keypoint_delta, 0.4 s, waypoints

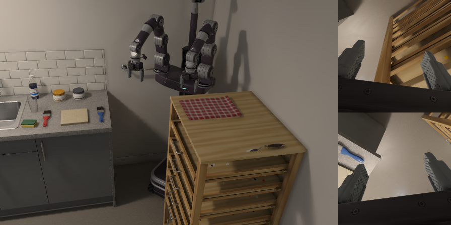R -189 946 1989, 0 100 0, 85 0 -53, 94. L 181 947 1869, 0 100 0, 85 0 -53, 94. Camera 1334, 3 52 85, 100 -5 0

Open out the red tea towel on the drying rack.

R501438499499500498499500499 L499437497501500499499501496
